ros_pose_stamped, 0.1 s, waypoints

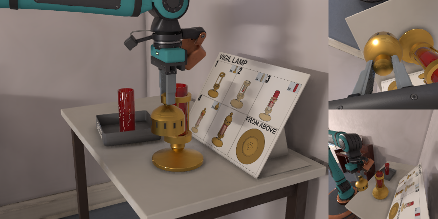R 498 -104 231, 0 0 -100, 20 98 0, 31. Camera 29 -873 482, 49 82 -30, 86 -52 -1
pose: {position: {x: 0.4983, y: -0.1040, z: 0.2308}, orientation: {x: 0.099, y: 0.995, z: -0.001, w: 0.001}}
gripper: {position: 0.0309}

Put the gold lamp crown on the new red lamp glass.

pose: {position: {x: 0.5120, y: -0.0888, z: 0.3069}, orientation: {x: -0.076, y: 0.997, z: -0.001, w: 0.002}}
gripper: {position: 0.0005}
